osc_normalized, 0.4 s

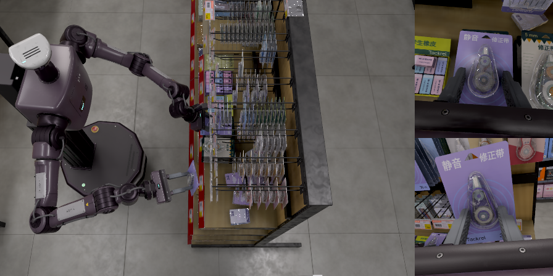R 613 -358 1216, 92 35 -18, 33 -94 -11, 40. L 684 -17 955, 68 5 -73, 8 -100 1, 52. Base. Camera 689 -689 2490, -1 37 -93, 100 8 2

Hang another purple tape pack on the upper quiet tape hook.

[0.000, 0.000, 0.000, 0.000, 0.000, 0.000, 0.39, -0.012, 0.000, 0.040, 0.000, 0.000, 0.000, 0.40, 0.000, 0.000, 0.000]
